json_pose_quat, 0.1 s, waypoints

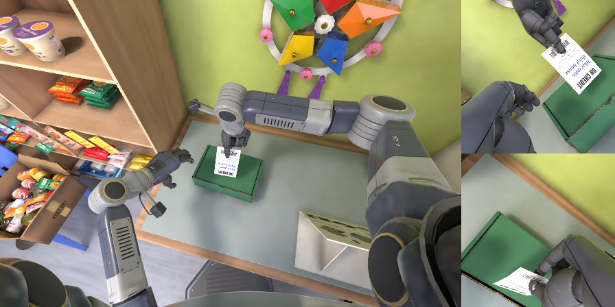R 456 -35 1054, -39 18 -90, 82 -37 -43, 0, tips 15 43 122, 17 51 123, 7 45 63, -10 43 56, -22 42 51. L 418 119 1024, 26 -21 -94, -73 60 -34, 78, tips 15 0 124, 21 -94 125, 4 -93 125, -13 -94 122, -28 -95 107. Base. Head -6 57. Camera 103 -8 1607, 54 -5 -84, -10 -99 0
{"right": {"position": [0.456, -0.035, 1.054], "rotation": [0.184, -0.820, -0.529, 0.117], "gripper": 0.000, "thumb": [0.015, 0.043, 0.122], "index": [0.017, 0.051, 0.123], "middle": [0.007, 0.045, 0.063], "ring": [-0.010, 0.043, 0.056], "little": [-0.022, 0.042, 0.051]}, "left": {"position": [0.418, 0.119, 1.024], "rotation": [0.073, -0.421, 0.891, -0.155], "gripper": 0.078, "thumb": [0.015, 0.000, 0.124], "index": [0.021, -0.094, 0.125], "middle": [0.004, -0.093, 0.125], "ring": [-0.013, -0.094, 0.122], "little": [-0.028, -0.095, 0.107]}, "base": [0.000, 0.000, 0.000], "head": [-0.100, 0.999]}

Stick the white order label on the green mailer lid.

{"right": {"position": [0.456, -0.035, 1.024], "rotation": [0.173, -0.857, -0.468, 0.128], "thumb": [0.021, 0.068, 0.111], "index": [0.022, 0.027, 0.109], "middle": [0.007, 0.045, 0.062]}, "left": {"rotation": [0.074, -0.418, 0.892, -0.155]}, "head": [-0.094, 0.996]}
